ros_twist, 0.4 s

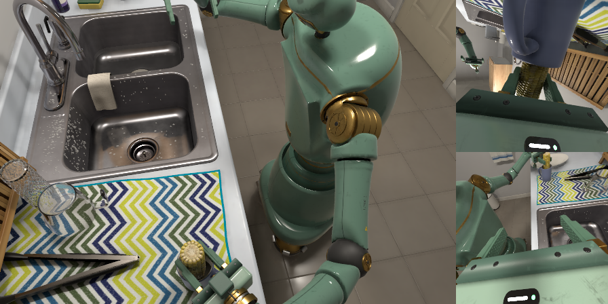R 450 -128 464, -8 85 -52, 99 10 2, 110. L 541 474 318, 54 -83 -12, 84 55 0, 45. Camera 504 691 976, -10 -57 -82, -98 18 0

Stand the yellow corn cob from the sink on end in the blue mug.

right_twist: {linear: {x: 0.000, y: 0.000, z: 0.000}, angular: {x: 0.00, y: 0.00, z: 0.00}}
right_gripper: {position: 0.110}
left_twist: {linear: {x: 0.001, y: 0.002, z: -0.037}, angular: {x: 0.00, y: 0.00, z: 0.00}}
left_gripper: {position: 0.035}
